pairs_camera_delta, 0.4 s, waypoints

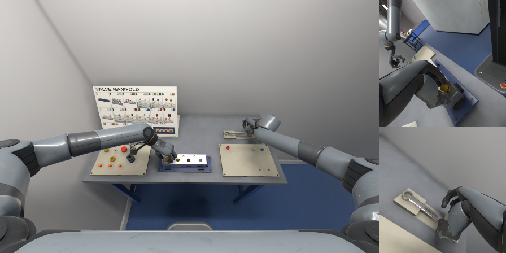R 350 28 860, 0 63 78, 0 -78 63, 16, tips 18 24 107, 26 69 109, 6 44 75, -13 40 66. L -123 167 734, -1 62 78, -97 -18 13, 32, tips 17 -23 124, 26 -70 125, 6 -71 124, -13 -40 66. Base. Head 0 52. Camera 752, 0 -62 -78

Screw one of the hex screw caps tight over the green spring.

R: position x=+0 y=+0 z=+0 grip=-1 thumb thumb_x=+0 thumb_y=+0 thumb_z=+0 index index_x=+0 index_y=+0 index_z=+0 middle middle_x=+0 middle_y=+0 middle_z=+0 ring ring_x=+0 ring_y=+0 ring_z=+0 | L: position x=+4 y=+1 z=-2 rotation rx=+0.6 ry=-22.7 rz=-29.3 thumb thumb_x=+0 thumb_y=+0 thumb_z=+0 index index_x=+0 index_y=+0 index_z=+0 middle middle_x=+0 middle_y=+1 middle_z=+0 ring ring_x=+0 ring_y=+0 ring_z=+0 | base forward=+0 left=+0 turn_left=+0.0 | head pan=+0.1 tilt=+0.0
